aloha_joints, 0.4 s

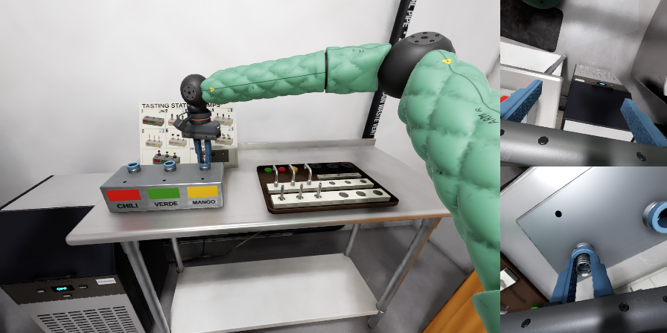R joints 118 18 -107 94 -64 81 -92, 751 83 1069, 0 0 -100, 32 95 0, 19. L joints 18 113 6 121 122 -98 31, 485 515 1201, 0 0 -100, 0 100 0, 110. Torso joints 555. Base. Head -6 27. Camera 151 -5 1343, 88 -10 -46, -10 -99 0
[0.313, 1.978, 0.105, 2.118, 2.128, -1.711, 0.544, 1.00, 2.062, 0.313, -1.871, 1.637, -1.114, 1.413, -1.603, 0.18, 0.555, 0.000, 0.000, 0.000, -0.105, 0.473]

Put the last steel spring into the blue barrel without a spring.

[0.313, 1.978, 0.105, 2.118, 2.127, -1.711, 0.544, 1.00, 2.061, 0.312, -1.870, 1.636, -1.115, 1.414, -1.603, 0.30, 0.555, 0.000, 0.000, 0.000, -0.102, 0.472]
